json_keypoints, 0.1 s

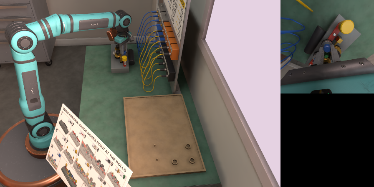R 680 97 97, 1 0 -100, -89 -45 -1, 23. Base. Camera 192 -1101 1018, 32 63 -71, 90 -44 2
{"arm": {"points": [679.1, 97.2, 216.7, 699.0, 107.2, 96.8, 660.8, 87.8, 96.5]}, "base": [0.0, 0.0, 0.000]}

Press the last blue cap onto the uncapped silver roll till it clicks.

{"arm": {"points": [679.4, 97.1, 205.2, 688.4, 101.8, 85.2, 670.6, 92.7, 85.2]}, "base": [0.0, 0.1, 0.000]}
